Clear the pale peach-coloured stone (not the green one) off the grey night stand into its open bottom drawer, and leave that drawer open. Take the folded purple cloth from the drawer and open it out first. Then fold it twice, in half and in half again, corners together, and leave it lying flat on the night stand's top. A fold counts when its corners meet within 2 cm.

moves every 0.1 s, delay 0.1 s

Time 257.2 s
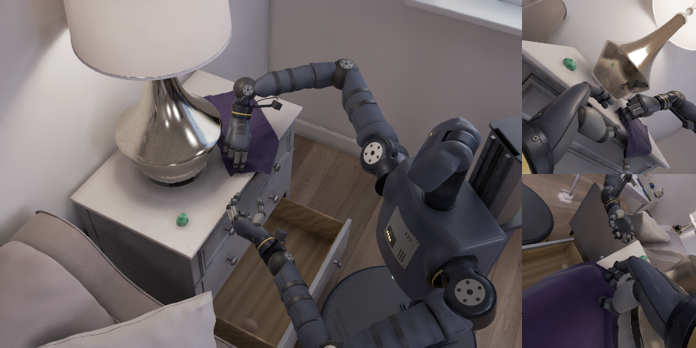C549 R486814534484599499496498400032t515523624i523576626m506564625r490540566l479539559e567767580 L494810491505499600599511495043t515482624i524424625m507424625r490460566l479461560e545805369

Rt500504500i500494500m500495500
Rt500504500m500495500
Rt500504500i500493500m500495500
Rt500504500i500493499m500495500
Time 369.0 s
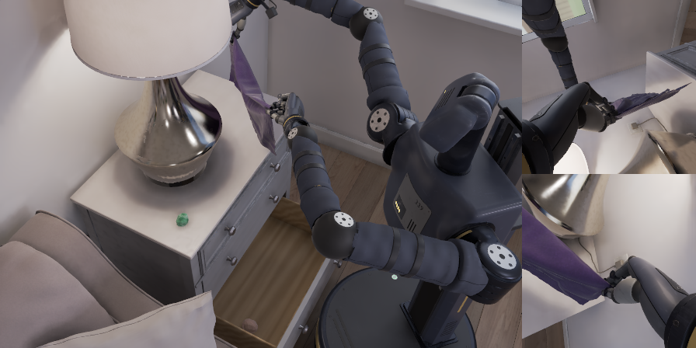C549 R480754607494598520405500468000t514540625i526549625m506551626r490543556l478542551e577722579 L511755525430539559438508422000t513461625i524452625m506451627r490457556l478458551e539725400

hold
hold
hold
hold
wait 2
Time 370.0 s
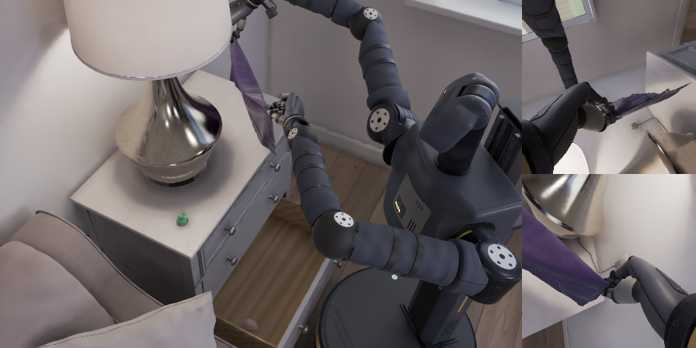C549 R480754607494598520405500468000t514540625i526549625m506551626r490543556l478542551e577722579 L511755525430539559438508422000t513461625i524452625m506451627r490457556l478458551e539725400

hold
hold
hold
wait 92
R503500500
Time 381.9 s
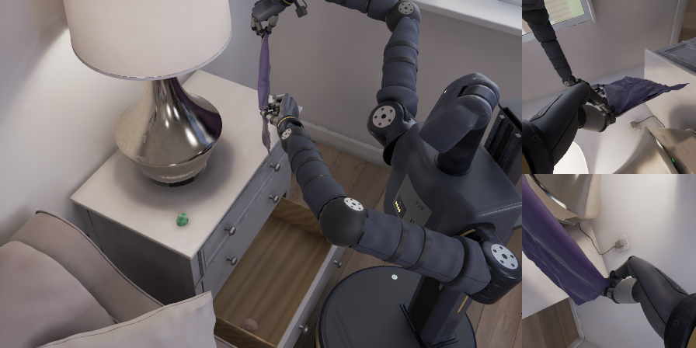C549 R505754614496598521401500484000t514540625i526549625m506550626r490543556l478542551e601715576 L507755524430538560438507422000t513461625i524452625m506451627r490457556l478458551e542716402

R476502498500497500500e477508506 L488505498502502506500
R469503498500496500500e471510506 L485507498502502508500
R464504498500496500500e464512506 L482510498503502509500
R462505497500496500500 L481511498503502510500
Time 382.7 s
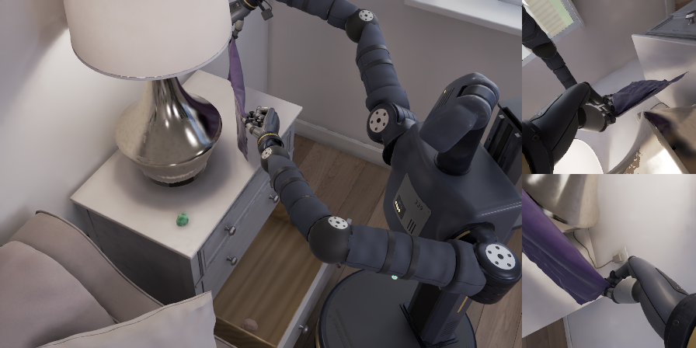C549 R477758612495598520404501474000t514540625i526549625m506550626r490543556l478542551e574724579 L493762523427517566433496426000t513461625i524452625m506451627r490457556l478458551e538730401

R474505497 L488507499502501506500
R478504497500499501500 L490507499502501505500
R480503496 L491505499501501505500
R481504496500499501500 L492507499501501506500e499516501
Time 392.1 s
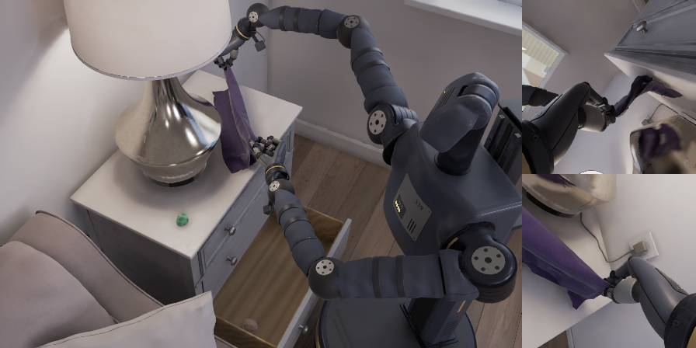C549 R474787615495598520403500474000t514540625i526549625m506550626r490543556l478542551e569729579 L498789528429491570434474430000t513461625i524452625m506450627r490457556l478458551e541770403

hold
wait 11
R502502500 L501500500
R505504501499500500500 L502501500
R509508501 L503502500
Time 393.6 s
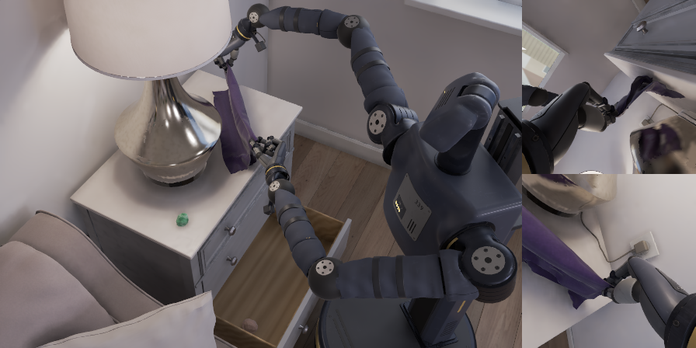C549 R475788615495598520403500474000t514540625i526549625m506550626r490543556l478542551e569728579 L499789528429491570434474430000t513461625i524452625m506450627r490457556l478458551e541770403

R512512502499501500500 L504504501
R515515502498501499500 L506505501501499499500
R518518503498501499500 L508505501
R520521502498502500500 L508505501501500499500
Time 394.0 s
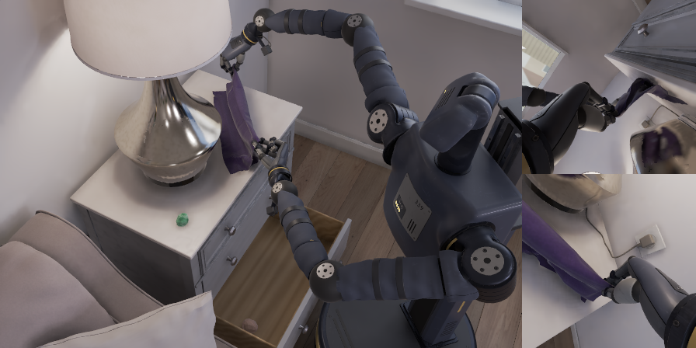C549 R480794616496598517403500475000t514540625i526549625m506550626r490543556l478542551e572727580 L501791528429491570434475429000t513461625i524452625m506450627r490457556l478458551e542773403

R521521502498502500500 L507505502
R521521502497501500500 L507505501501500498500
R521521501496501500500 L508505501501500497500
R521521500496502501500 L507505501501500497500
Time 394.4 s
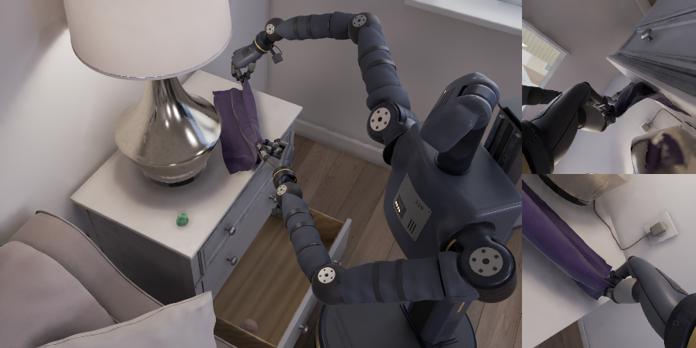C549 R489803617496599513403499477000t514540625i526549625m506550626r490543556l478542551e577727580 L504794529429492570433477429000t513461625i524452625m506450627r490457556l478458551e543777403

R520520499495502501500 L508504502501500497500
R517517499496501501500 L507503501501499497500
R513513499497501501500 L505503501
R509509499498501501500 L503503500501500499500
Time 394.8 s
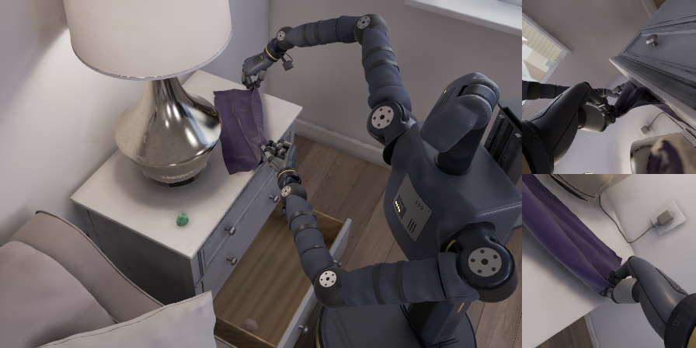C549 R497812616494600507402496480000t514540625i526549625m506550626r490543556l478542551e581729581 L507796529428494569433481428000t513461625i524452625m506450627r490457556l478458551e545780403

R506505499 L502501500
R503502500499500500500 L501500500500500499500
hold
hold
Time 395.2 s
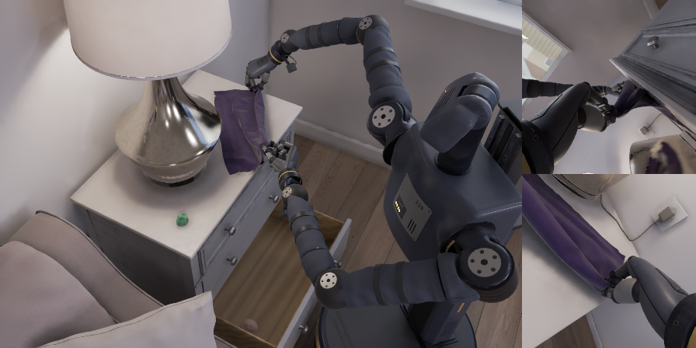C549 R500814616493600505402495481000t514540625i526549625m506550626r490543556l478542551e583730581 L508796530428495569433482428000t513461625i524452625m506450627r490457556l478458551e545782403

R500500499 L500500500
hold
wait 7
Rt504531485i494488494m499488492r500500501l500500501
Rt502509495i498501499m500502497r500499502l501498503
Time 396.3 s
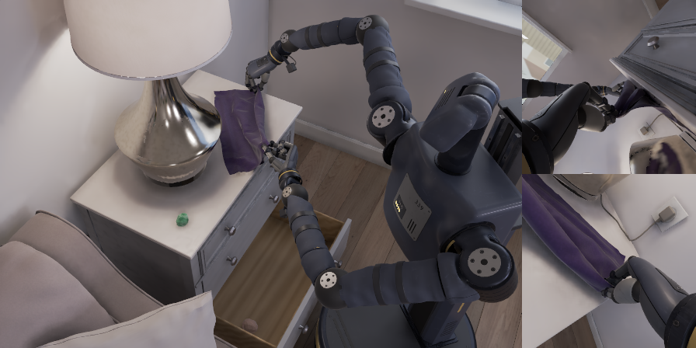C549 R500814616494600505402495481000t514540625i526549625m506550626r490543556l478542551e583730581 L508796530428495569433482428000t513461625i524452625m506450627r490457556l478458551e545782403

Rt501488499i498517501m500516500r500499505l500499505
Rt501482500i500519501m500517500r500498508l501498506
Rt500480500i500519499m500517501
Rt500490500i499508499m500507500r500499505l501499503
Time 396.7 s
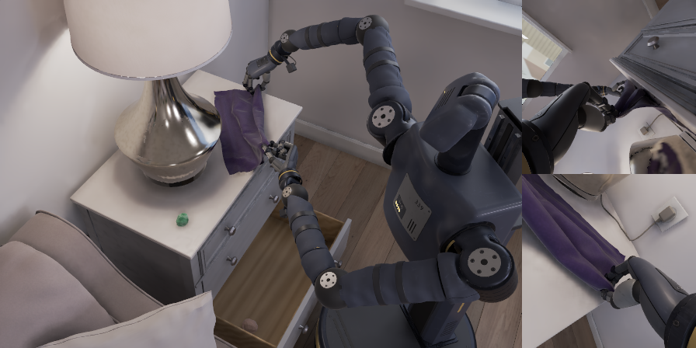C549 R500814616494600505402495481016t515533624i524562626m506563625r490541562l478540556e583730581 L508796530428495569433482428000t513461625i524452625m506450627r490457556l478458551e545782403

Rt500498500r500500502l500500502
Rl500500501
R501500501i500499500m500499500
R503500503
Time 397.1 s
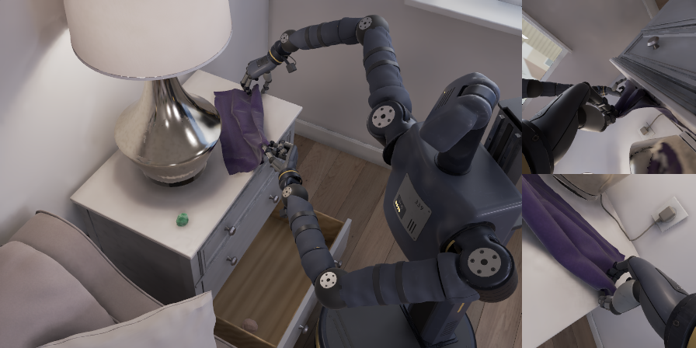C549 R500814616493600505402495481032t515523624i524570625m506571625r490540566l479539560e583730581 L508796530428495569433482428000t513461625i524452625m506450627r490457556l478458551e545782403

R505498505
R507497506
R507492507
R507486507
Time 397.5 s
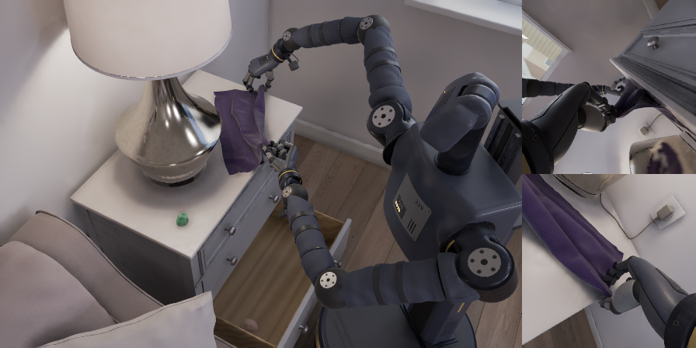C549 R502813618493600505402495481031t515524625i524570625m506570625r490540566l479539560e584730581 L508796530428495569433482428000t513461625i524452625m506450627r490457556l478458551e545782403

R506479505
R503474504e507491498
R501479502e507494498
hold
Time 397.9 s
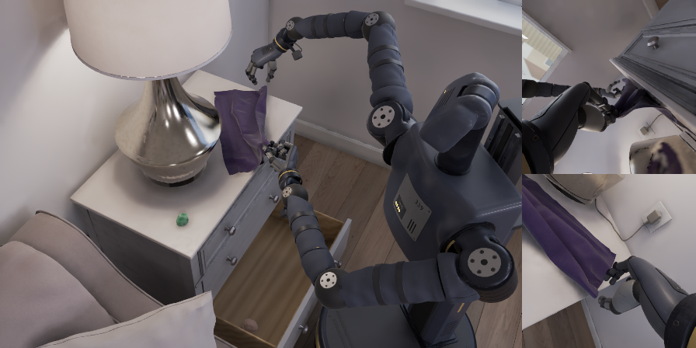C549 R504803620493600505402495481031t515524625i524570625m506570625r490540566l479539560e587726581 L508796530428495569433482428000t513461625i524452625m506450627r490457556l478458551e545782403

hold
hold
hold
hold
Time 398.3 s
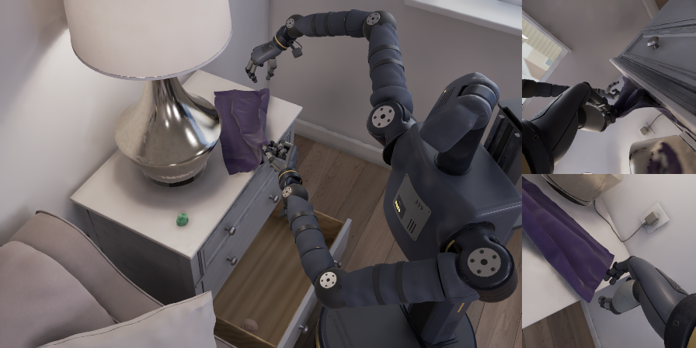C549 R504803621493600505402495481031t515524625i524570625m506570625r490540566l479539560e587726581 L508796530428495569433482428000t513461625i524452625m506450627r490457556l478458551e545782403

hold
hold
hold
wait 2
R500493492501496499500t500494500i500506500m500506500 L500498500
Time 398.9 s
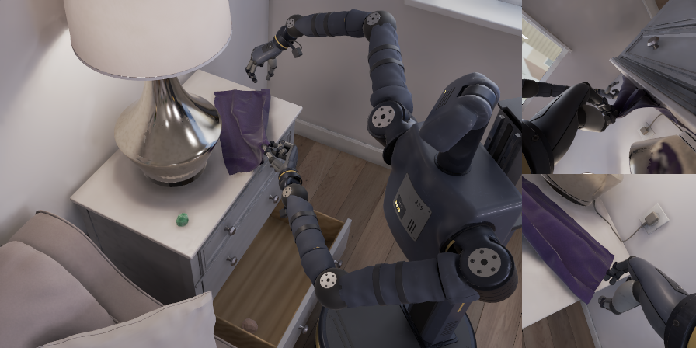C549 R504802620493600505402495481031t515524625i524570625m506570625r490540566l479539560e587726581 L508796530428495569433482428000t513461625i524452625m506450627r490457556l478458551e545782403

R499485484502492499500 L500497500
R498478476502488499500 L500496499
R498474470502485498500 L500495499
R498476466503484498500 L500496499
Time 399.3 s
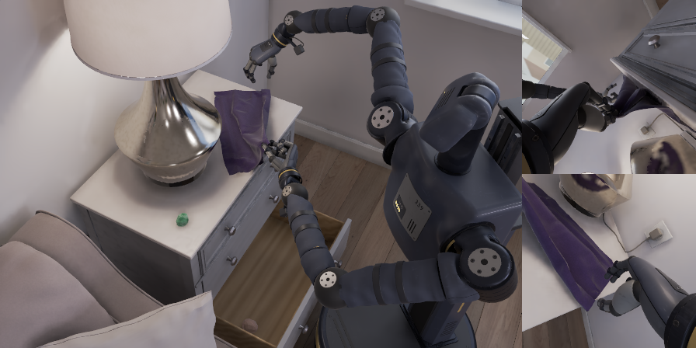C549 R503795613494600507406497467043t515518625i524576625m506576625r490540566l479539560e589722580 L508795530428495569433482428000t513461625i524452625m506450627r490457556l478458551e545781403

R497480464503484500500 L501496500
R496486460502484501500 L500496500
R496492456502484501500 L500496500
R496497454502484501500 L500497500
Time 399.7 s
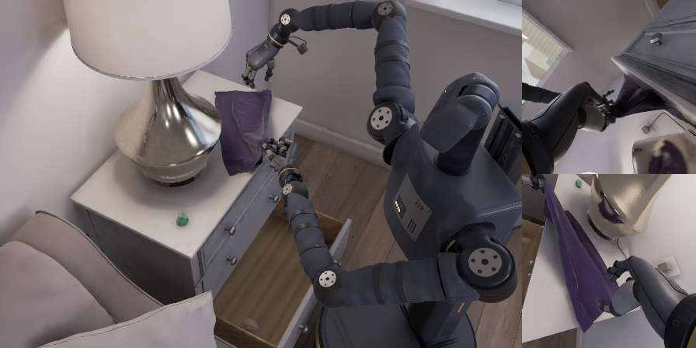C549 R501788596492599510417499445043t515518625i524576625m506576625r490540566l479539560e592716577 L508793530428495569433482428000t513461625i524452625m506450627r490457556l478458551e544780403

R496500453502484502500e504500500 L500497499
R496501453502484503500 L500497499
R496501452502484503500
R496502453502484502500
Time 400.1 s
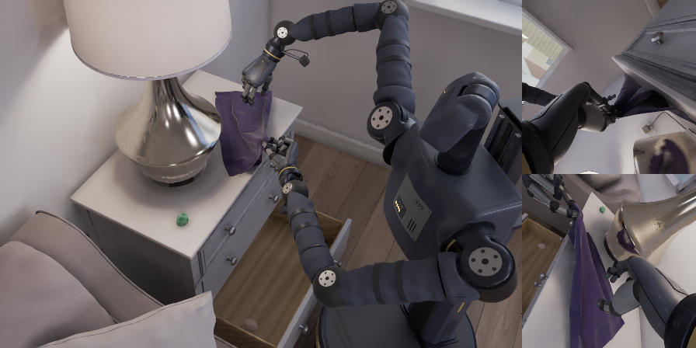C549 R499788575486598512433500426043t515518625i524576625m506576625r490540566l479539560e593714577 L508792530428495569433482428000t513461625i524452625m506450627r490457556l478458551e544779402

R495504454501484502500 L500500500
R494507457501485503500
R494509461500486503500
R494511465500487502500e486514505
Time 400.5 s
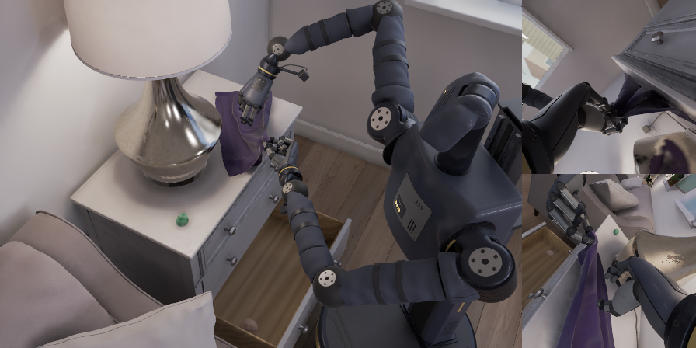C549 R496790555480597511452500412043t515518625i524576625m506576625r490540566l479539560e589715577 L508792530428495569433482428000t513461625i524452625m506450627r490457556l478458551e544779402

R494513469499488502500
R494514471499489502500
R493515472499489502500
R493517475499490502500
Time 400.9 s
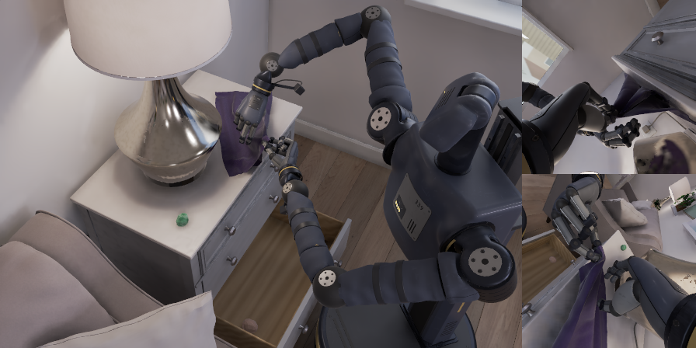C549 R493796541476597506469498405043t515518625i524576625m506576625r490540566l479539560e582721579 L508792530428495569433482428000t513461625i524452625m506450627r490457556l478458551e544779402

R492518480499493501500
R492518486
R493517490500499500500
R493516493
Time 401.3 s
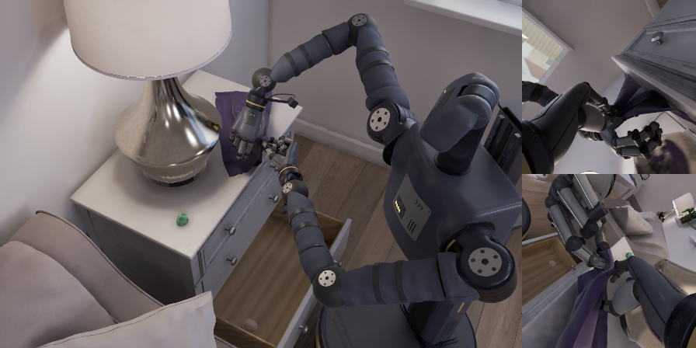C549 R490804533474597503478497403043t515518625i524576625m506576625r490540566l479539560e574728580 L508792530428495569433482428000t513461625i524452625m506450627r490457556l478458551e544779402

R494513494
R497507497
R499502499
hold
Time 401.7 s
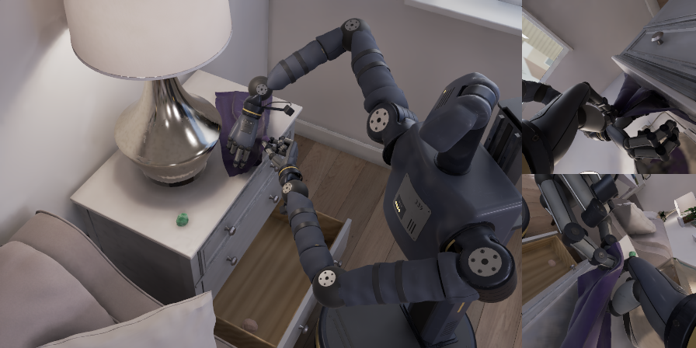C549 R488809531474597503478497403043t515518625i524576625m506576625r490540566l479539560e570732580 L508792530428495569433482428000t513460625i524452625m506450627r490457556l478458551e544779402

hold
R496504497500500502500
R492509495500500503500
R492511496500499503500
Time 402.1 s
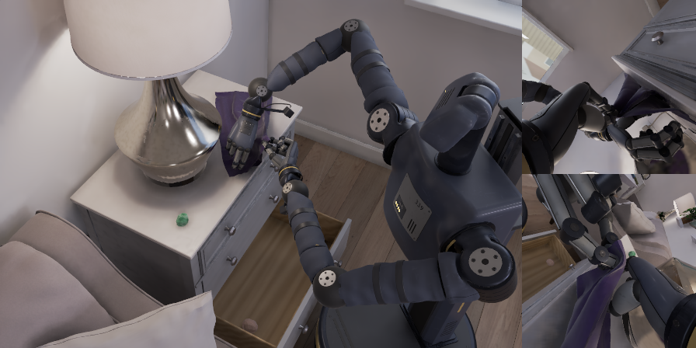C549 R486810530472596503478497403043t515518625i524576625m506576625r490540566l479539560e570732580 L508792530428495569433482428000t513460625i524452625m506450627r490457556l478458551e544779402

R494509497
R497505498
hold
hold
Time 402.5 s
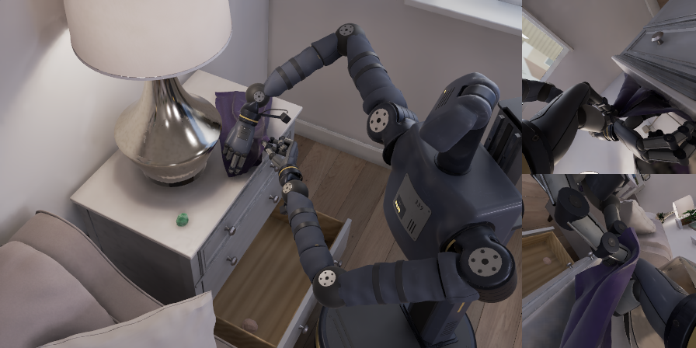C549 R484813529470596503479496402043t515518625i524576625m506576625r490540566l479539560e567736580 L508792530428495569433482428000t513460625i524452625m506450627r490457556l478458551e544779402

hold
R501501500
R501502500
R500502500
R500503499
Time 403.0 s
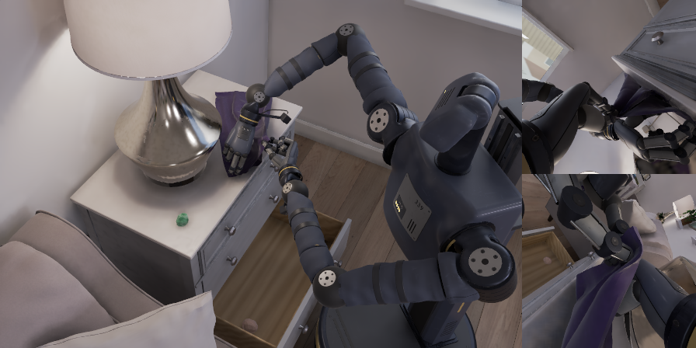C549 R484814529470596503479496402043t515518625i524576625m506576625r490540566l479539560e567736580 L508792530428495569433482428000t513460625i524452625m506450627r490457556l478458551e544779402

R500503499
R500503500
hold
hold
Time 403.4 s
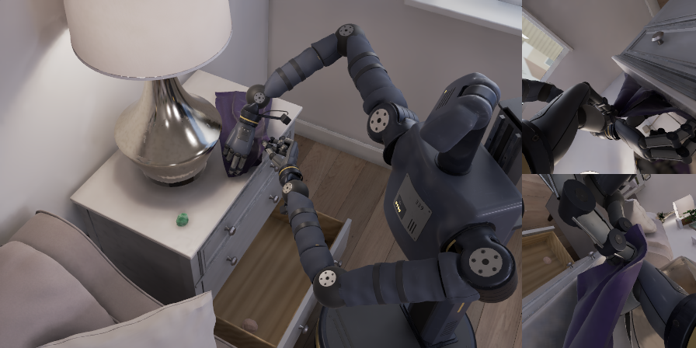C549 R484814529470595503479496402043t515518624i524576625m506576625r490540566l479539560e567736580 L508792530428495569433482428000t513460625i524452625m506450627r490457556l478458551e544779402

Rt500506500i500497500m500496500
Ri500496500
Rt500506500m500496500
R500504500t501505500i500496500m500496500
Rt501505500i500496500m500496500
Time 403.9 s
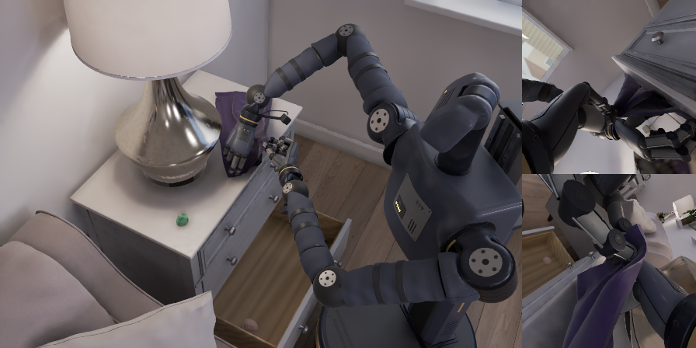C549 R484814529470595503479496402036t514522625i524575625m506572625r490540566l479539560e567736580 L508792530428495569433482428000t513460625i524452625m506450627r490457556l478458551e544779402

Rt501505500i500496500m500496500
R500503501t501505500i500495500m500496500
R500504501t501505500m500496500
Rt500505500i500495500m500496500
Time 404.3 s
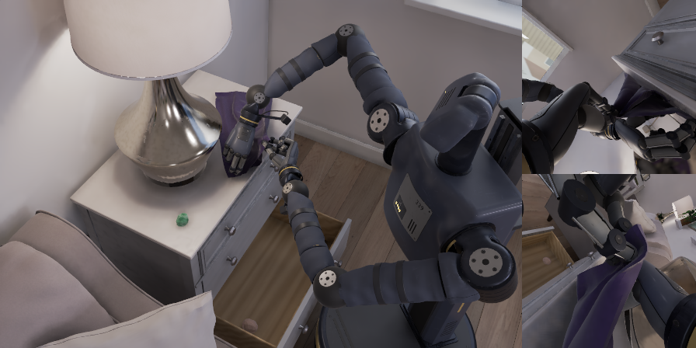C549 R484814529470595502479496402029t515527625i524573625m506567625r490540566l479539560e567736580 L508792529428495569433482428000t513460625i524452625m506450627r490457556l478458551e544779402

Rt500505500i500494500m500496500
Rt500505500m500496501
R500504502t500505499i500493499m500496500
Rt500505500i500492499m500495500
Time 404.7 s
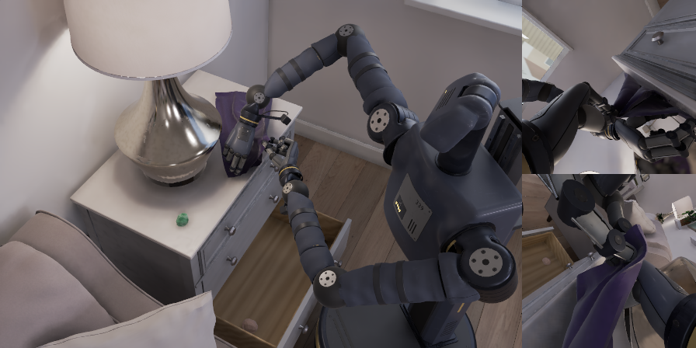C549 R484814529470595502479495402019t515533625i524572626m506562625r490540566l479539560e567736580 L508792529428495569433482428000t513460625i524452625m506450627r490457556l478458551e544779402

Rt500504500m500494500
Rt500503500i500494500m500495500
Rt500504500i500494500m500495500
Rt500504500i500493500m500494500
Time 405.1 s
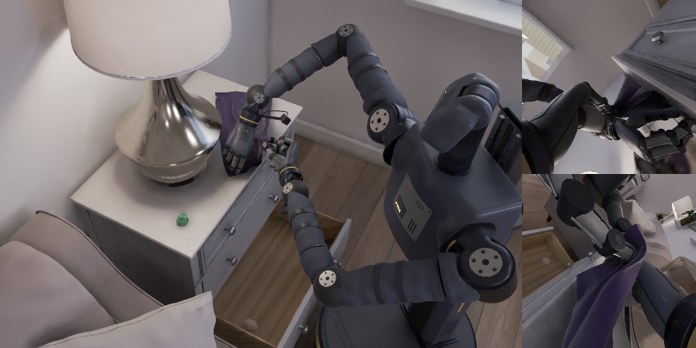C549 R484814529470595502479495402009t515538625i524568626m506555626r490540566l479539560e567736580 L508792529428495569433482428000t513460625i524452625m506450627r490457556l478458551e544779402

Rt500504500i500492499m500495500
Rt500506500i500491499m500494500
R501504502i500490499
Rt500506499
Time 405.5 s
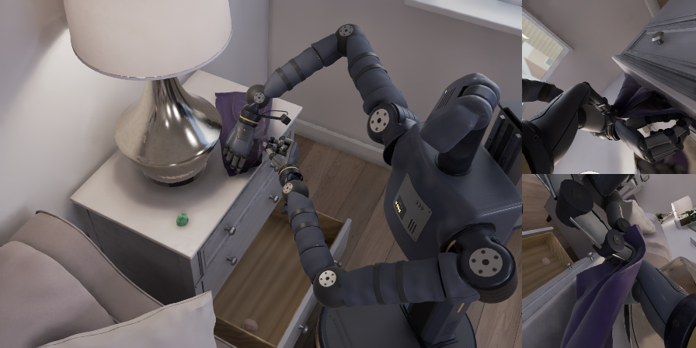C549 R484814529470595502479495402001t515541625i524564626m506550626r490540566l479539560e567736580 L508792529428495569433482428000t513460625i524452625m506450627r490457556l478458551e544779402

Ri500492499m500497498
R501505502i500492499
Ri499492499
Ri499492499
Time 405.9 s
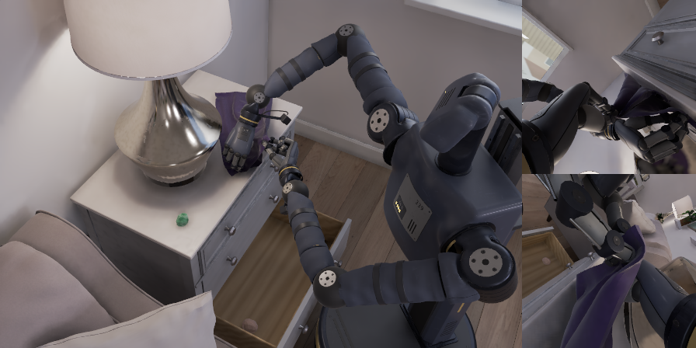C549 R484814529470595502479495402000t516543625i524556626m507550627r490540566l479539560e567736580 L508792529428495569433482428000t513460625i524452625m506450627r490457556l478458551e544779402

Ri499492498
Rt500511497i499493498m499494497
R501504502t501524491i497488495m498488493r500500497l500500498
Rt503536484i495483492m498483490
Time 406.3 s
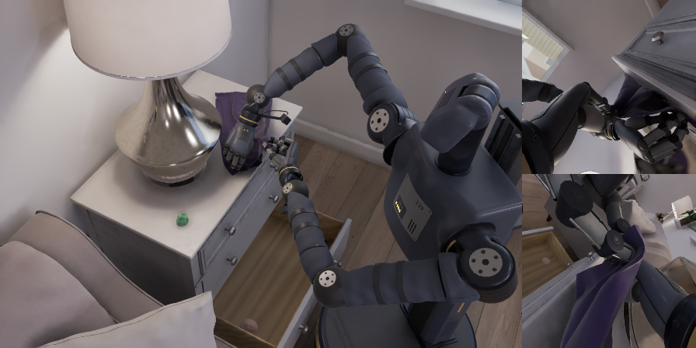C549 R484814529470595502479495402000t516542626i525553627m506549627r490540566l479539560e567736580 L508792529428495569433482428000t513460625i524452625m506450627r490457556l478458551e544779402

Rt504538481i494481491m497482489r500500497l501500497
R500504501i494486493r500500497
Rr500500497l501501498
Rr500500497l500500498
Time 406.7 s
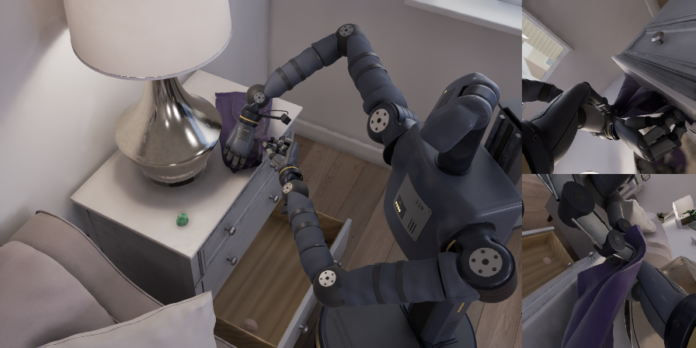C549 R484814529470595502479496402000t516551624i525548625m506546625r490540562l479539556e567736580 L508792530428495569433482428000t513460625i524452625m506450627r490457556l478458551e544779402

Rr500500497l500500498
Rl500500498
Rr500501497l500501498
Rl500501498
R500502501l500501498
R503497503r499501499
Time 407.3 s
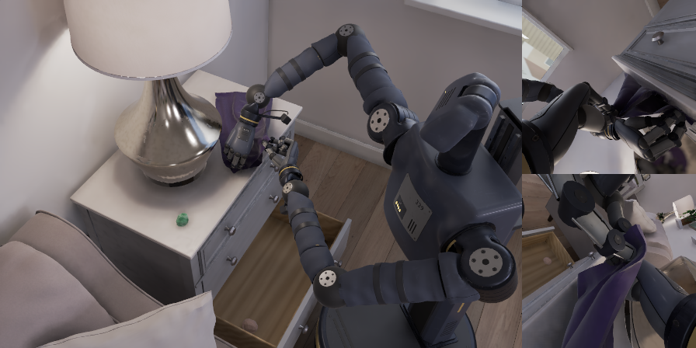C549 R484814529470596502479496402000t516551623i525548625m506546625r490541557l479541552e567736580 L508792530428495569433482428000t513460625i524452625m506450627r490457556l478458551e544779402

R506490505500501500500l500501499
R507484507500504500500t503527485i495488494m498486491r500501499
R508483509500506499500t502522489i495490496m499488493r500501499
R507485511500508498500t502524488i494489495m499488493r500502499
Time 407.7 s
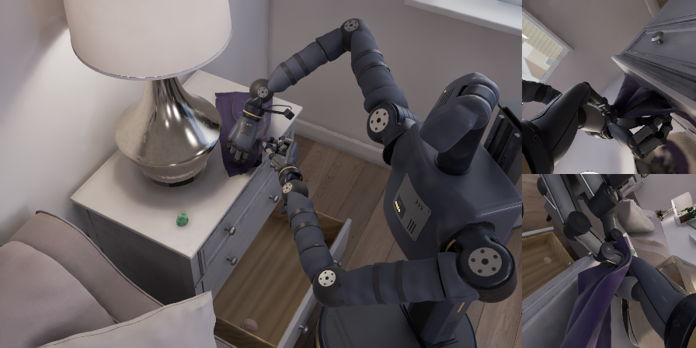C549 R487809532471596504475496403000t517555622i527548624m506542623r490542556l478542551e570732580 L508792530428495569433482428000t513460625i524452625m506450627r490457556l478458551e544779402

R506487512500509498500t502524486i493488494m499491494
R506488511500510498500t504525485i494485492
R507489511500510498500t505525485
R506488512500510498500t501488503i502501501m501512505r500499503l501499503
